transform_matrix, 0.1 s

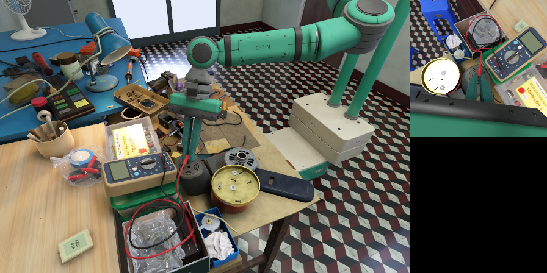R 659 360 157, 30 31 -90, 76 -64 3, 8. Camera 784 807 639, -27 -70 -66, -93 38 -2
matrix: 0.572 0.764 0.299 0.659 0.700 -0.644 0.307 0.360 0.427 0.034 -0.904 0.157; gripper: 0.008

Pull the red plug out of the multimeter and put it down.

matrix: 0.572 0.764 0.298 0.659 0.701 -0.644 0.307 0.363 0.427 0.034 -0.904 0.150; gripper: 0.006
